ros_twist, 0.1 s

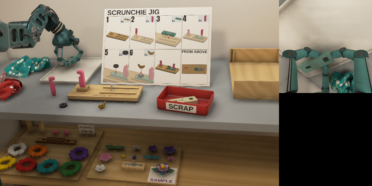R 689 103 23, 0 0 -100, -57 82 0, 37, tips 0 -27 136, 22 13 136, -24 14 136. Camera -575 -635 541, 86 28 -43, 28 -96 -6

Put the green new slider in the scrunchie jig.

twist: {linear: {x: 0.000, y: 0.006, z: 0.006}, angular: {x: 0.00, y: 0.00, z: 0.00}}
gripper: {position: 0.022}
thumb: {thumb_x: 0.000, thumb_y: 0.000, thumb_z: 0.000}
index: {index_x: 0.000, index_y: 0.000, index_z: 0.000}
middle: {middle_x: -0.003, middle_y: -0.011, middle_z: -0.007}
